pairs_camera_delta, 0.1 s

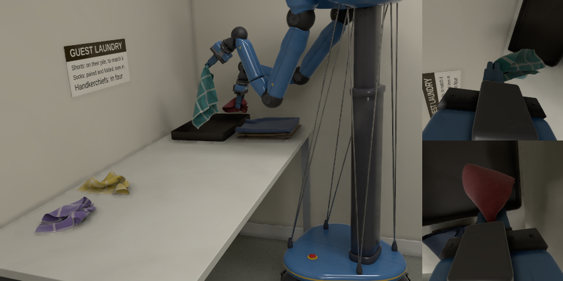R 158 -197 2519, -12 93 34, 42 -26 87, 19. L -12 -364 2140, -62 50 60, 63 77 1, 2. Base. Camera 601, -8 -96 -27

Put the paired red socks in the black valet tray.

R: position x=-20 y=+22 z=+14 rotation rx=-0.4 ry=-1.0 rz=-1.8 grip=-4 | L: position x=+0 y=+0 z=+0 grip=-2 | base forward=+0 left=+0 turn_left=+0.0
